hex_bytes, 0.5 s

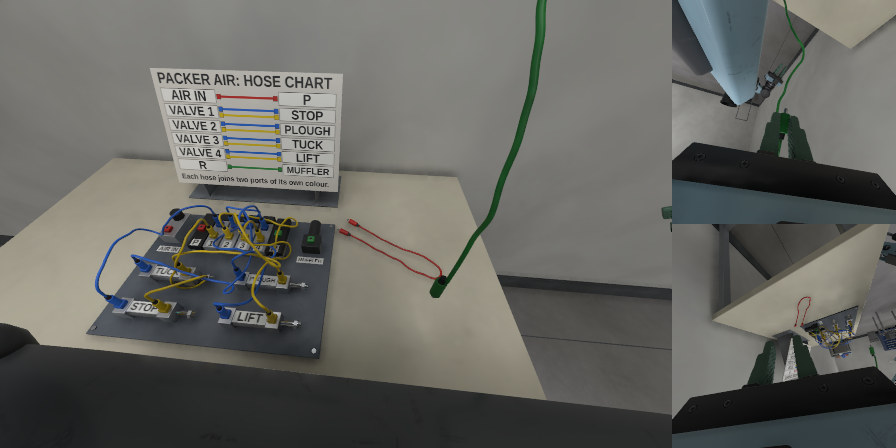R 551 271 239, -67 67 32, -43 0 -90, 25. L 78 -173 177, 76 64 12, -16 0 99, 12. Base. Head 5 50. Camera 522, 0 76 64, 100 0 0

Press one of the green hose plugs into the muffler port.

800800800800800800C5984287BD8BA86809A16FF7800800800800800
